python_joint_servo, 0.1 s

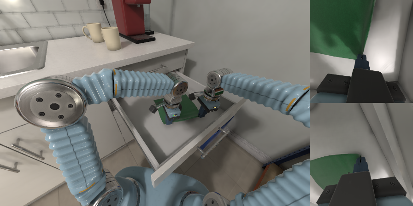R joints 16 13 37 103 -28 75 97, 452 -177 656, 0 0 -100, -92 -39 0, 2. L joints -27 18 18 106 -21 73 -12, 375 -4 657, 0 1 -100, -92 -40 0, 2. Torso joints 184. Camera 53 13 1092, 71 12 -69, 17 -99 0
right.servo_j([0.274, 0.234, 0.649, 1.800, -0.483, 1.316, 1.698])
right.gripper.move(0.002)
left.servo_j([-0.475, 0.321, 0.313, 1.848, -0.363, 1.268, -0.214])
left.gripper.move(0.002)
torso.move(0.184)

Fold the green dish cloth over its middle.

right.servo_j([0.240, 0.335, 0.690, 1.650, -0.532, 1.460, 1.738])
right.gripper.move(0.000)
left.servo_j([-0.434, 0.342, 0.307, 1.741, -0.325, 1.348, -0.298])
left.gripper.move(0.001)
